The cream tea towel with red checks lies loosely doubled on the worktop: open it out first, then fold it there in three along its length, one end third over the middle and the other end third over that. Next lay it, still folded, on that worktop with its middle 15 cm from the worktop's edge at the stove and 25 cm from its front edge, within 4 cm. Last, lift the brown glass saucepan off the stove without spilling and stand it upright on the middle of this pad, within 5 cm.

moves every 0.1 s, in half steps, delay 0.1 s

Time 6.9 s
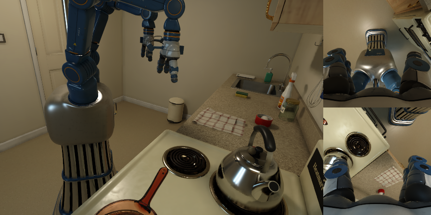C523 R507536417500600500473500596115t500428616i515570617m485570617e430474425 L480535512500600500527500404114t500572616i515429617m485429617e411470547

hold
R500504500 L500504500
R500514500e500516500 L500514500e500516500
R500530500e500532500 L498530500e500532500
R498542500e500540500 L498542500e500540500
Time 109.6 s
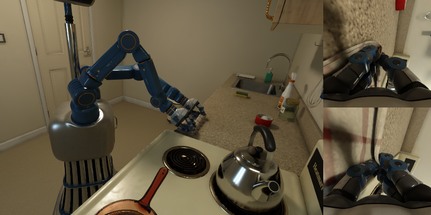C523 R544610446580553471549415482000t500491615i516510620m483509620e461515464 L567611490582541459536409482000t500509616i517491620m483491620e464570558

R500506500t500475499m500519498 L502506500t500515499i499474496m501475496
R506512497t500477499m500511499 L508516497t500509499i499477496m501477496
R510514496t500479499 L514522496i499477497m501478497
R511514494t500480499 L515524494i499479498m501479498
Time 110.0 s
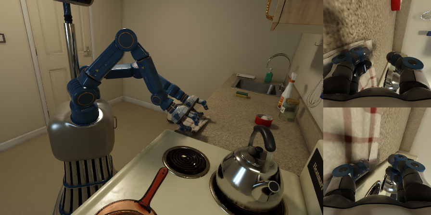C523 R544607445580552471549415481033t500474614i515530618m485530618e460513464 L567606490582540459536408482030t500530616i515477616m484477616e464566556

R511514494t500483499 L515526494i499481499m501481499
R513514492 L515526494i499484500m501484500
R513514492t500490500 L517526493i499486501m501487501
R515512490t500493501 L519524491i499489502m501489502
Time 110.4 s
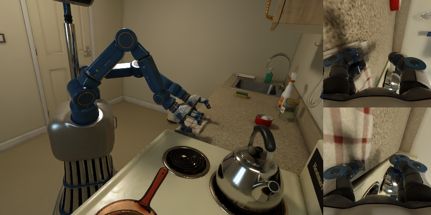C523 R547606444579554471550416480050t500460614i515533618m485533618e460514463 L570604489582541460537409482047t500534616i515464613m485464613e464563552

R520510487t500495502 L522522488m501491503
R522508486t500497502 L526522486i499493503m501493503
R521506489t500499502 L528518487i499494503m500495503
R521504491t500500502 L526516488i499496503m500496503
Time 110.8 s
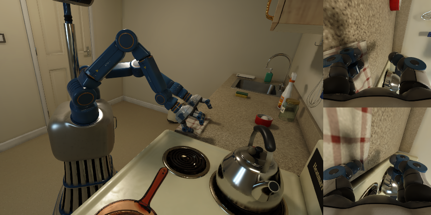C523 R549605442579554471550416481052t500458615i515533618m485533618e461514463 L572604488582542460537409482051t500534616i515461615m485460616e464561547

R519500491t500502502 L524510488i500497503m500497503
R509488495497500496500t500503502 L517498491497502494500i500498502m501499502
R500472500497500492500t500504501 L508484497495500493500i500499502m501500501
R491462507496500490500t500505500 L499468504495500491500i500501501m500502500
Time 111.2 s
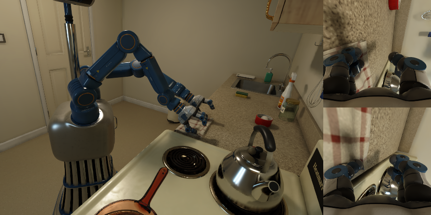C523 R552604441580553470549415481051t500460617i515533618m485533618e461515463 L575604486582541459536409482051t500534616i515460618m485460619e464561543

R481460511496500488500 L487458508494500489500i500504500m500505499
R463472520494502487500t500503499 L468470517495502491500i500506499m499506499
R444488531494502487500t500502499 L450484528497502492500i500506499
R430496541494502487500 L433492539497502492500i500504499m500504499
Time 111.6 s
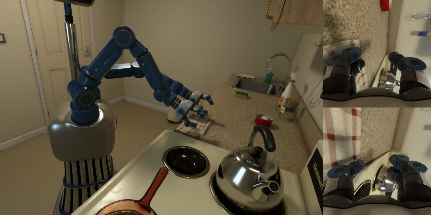C523 R548597443584545468542411484047t500464617i515533618m485533618e456510463 L571598488584534458531406485049t500534616i515462619m485463618e464564554

R418500545494502485500 L422496543495504493500i500503499
R416502545493502483500 L416500545495504493500
R418506545494504485500 L418506545497504492500
R424516544494504485500 L425518540497504492500
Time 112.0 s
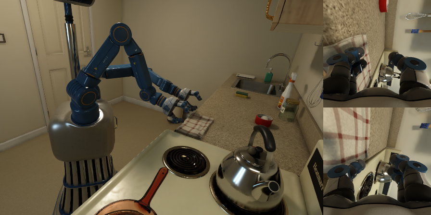C523 R533596452587535466533406488045t500465616i515533618m485533618e451508469 L557596496585529456526404487045t500534616i515466618m485466617e456570578

R431528539493504483500 L433532535495504491500
R446546529494506485500 L446552529494506489500
R459562523494506485500 L459566521494506487500
R470566517494506487500 L470566513494506489500
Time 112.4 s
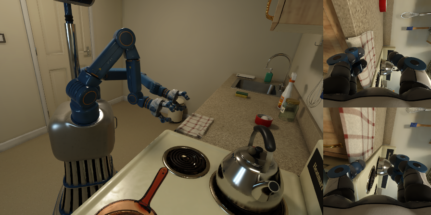C523 R515602462590521461519402492045t500465616i515533618m485533618e453515485 L540603506586520452518402491045t500534616i515467617m485467617e446585592

R479560511494504489500 L477558510495506491500
R485544506497504492500 L485544506495504493500
R491528505499502494500 L490530504497502494500
R496514503 L494514501
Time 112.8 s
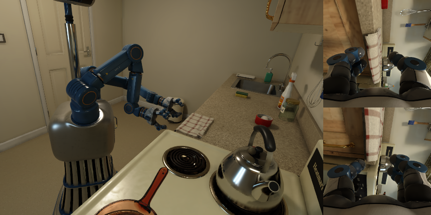C523 R510615465590511458510401495045t500465616i515533618m485533618e460533500 L535615509585511449510401494045t500534616i515467617m485467617e438605595

hold
hold
hold
R511506490498498500500 L513506492498498500500
R525512480498494498500 L527514482498494498500
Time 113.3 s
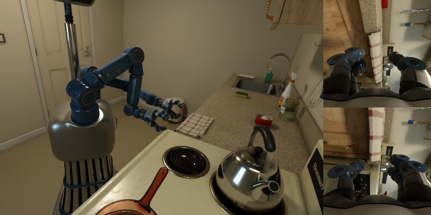C523 R510617465590510457509401495045t500465616i515533618m485533618e461535502 L535617509585510448509401495045t500534616i515467617m485467617e437608594

R538516472499492496500 L536518472497492496500
R544518471499490496500 L540518470497490496500
R540514473499490496500 L538514474499490496500
R533508477 L533510479500494498500e522508462
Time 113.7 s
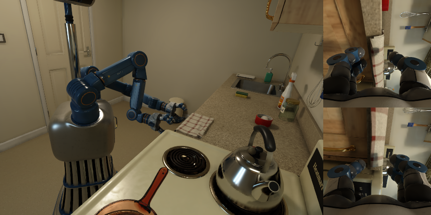C523 R518621459592508462507400497045t500465616i515533618m485533618e467541499 L542621504588508453507400497045t500534616i515467617m485467617e441615585

R529502481 L529502481e524488474
R526498484 L526496484e523486478
R515492492498498500500 L515490490e515486490
R504486497 L502486498
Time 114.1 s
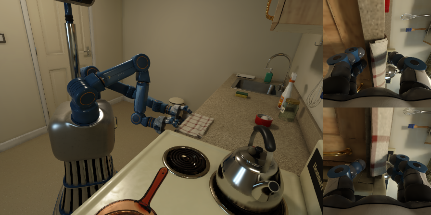C523 R525622455593507465506400497045t500465616i515533618m485533618e471544496 L549622499589507455506400497045t500534616i515467617m485467617e446615578

R494482503500500500500 L493484505
R489484506 L489484506
R489484506 L489482506
R489484506 L489484508
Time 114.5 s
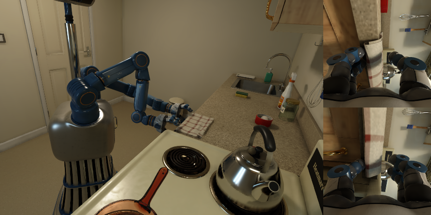C523 R524618455593507465506400498046t500465616i515533618m485533618e469541496 L549618500589507455506400497045t500534616i515467617m485466617e447612579

R489484506e485486508 L489484506
R491484505 L490484504
R492482503 L492482503
R496480501 L496482501
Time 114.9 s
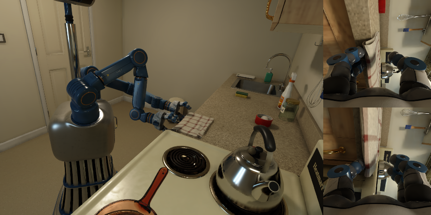C523 R522615457594507465506400498046t500465616i515533618m485533618e466537497 L547615501589507455506400497045t500534616i515467617m485467617e446610582

R502484498 L504484497
R509492495 L509490495
R513498492 L513496492
R513500492 L513500492
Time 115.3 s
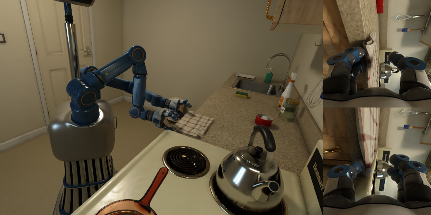C523 R523612456593507465506400498046t500465616i515533618m485533618e465534496 L547612501589507455506400497045t500534616i515467617m485467617e447607582

R507500495 L507502495
L502500498
hold
hold
hold
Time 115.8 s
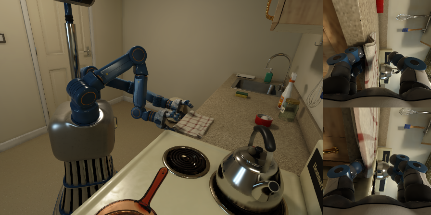C523 R524612455593507465506400498046t500465616i515533618m485533618e466534495 L549612499589507455506400498045t500534616i515467617m485467617e448607581

R492498503 L489502506
R485498508 L481508511
R483498511 L485518508
R487498506 L494528503
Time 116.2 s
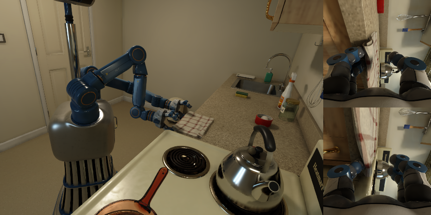C523 R523612456593507465506400498046t500465616i515533618m485533618e465534495 L547613501589507455506400497045t500534616i515467617m485467617e447608582

R492500503 L502530498
L507528495
L513514492
L519500489
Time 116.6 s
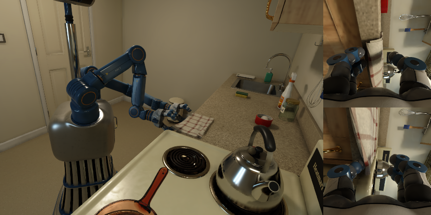C523 R521612457593507465506400498046t500465616i515533618m485533618e464534496 L548620500589507455506400498045t500534616i515467617m485467617e445613581

L513488492
L504480497
L500474498
L500474498
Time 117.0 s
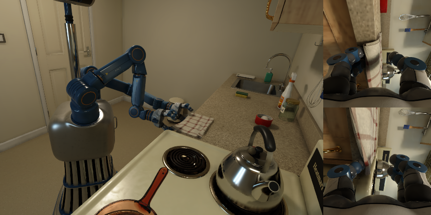C523 R521612457593507465506400498046t500465616i515533618m485533618e464534496 L550617499589507455507400497045t500534616i515467617m485466617e447611579

L498476500
L498478500m499501501
L498488498m500501500
hold
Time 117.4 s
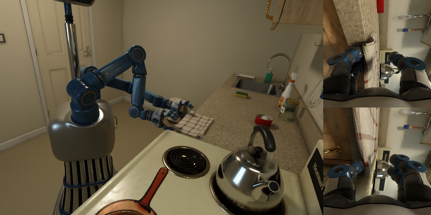C523 R521612457593507465506400498046t500465616i515533618m485533618e464534496 L549612499589507455506400497045t500534616i515467617m485467618e448607580

hold
hold
R502496498503500506500 L493496505503500504500
R502494498504500512500 L487494508505500509500
R502494500504500512500 L487494508506500513500
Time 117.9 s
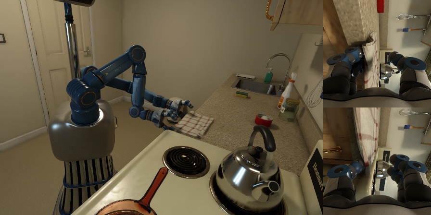C523 R522612457593509465508400497046t500465616i515533618m485533618e464532495 L549612500589508455508400497044t500534616i515467617m485467617e449606581

R502498500506500511500 L490496504506500511500
R502500498503500508500 L494498503503500508500
L498498500500500502500
R502498498497500492500 L502498498497500494500
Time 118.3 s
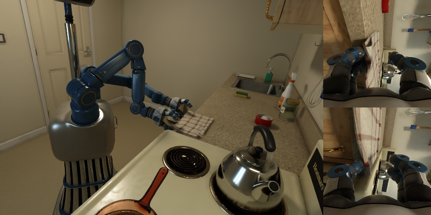C523 R522611457592517466516401494046t500465616i515533618m485533618e462527492 L547611501588517456515401493044t500534616i515467617m485467617e450597584

R504500497496500486500 L504498497494500487500
R506502497493500483500 L506500497491500483500
R505502495493500483500 L508502497491500483500
R503502495493500483500 L505504495491500483500e484560476
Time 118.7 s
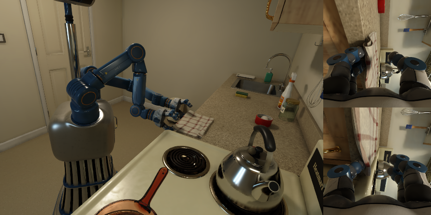C523 R523611456593508465507400497046t500465616i515533618m485533618e464532495 L548611500589508455507400497044t500534616i515467617m485467617e448605582

R503504495496500484500 L504504497494500485500
R502502498496500490500 L502502498496500490500
R500500500
hold
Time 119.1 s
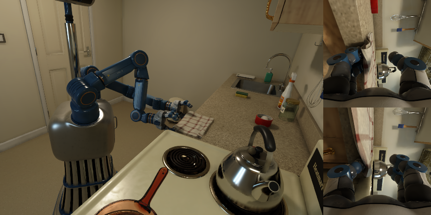C523 R524612455594497465497400501046t500465616i515533618m485533618e468540498 L549612500589497455497400502044t500534616i515467617m485467617e445616578

hold
hold
Rt500503500i500496500m500497500 Lt500497500i500503500m500502500
Rt500505500i500494500m500495500 Lt500494500i500505500m500505500
Rm500495500 Li500505500
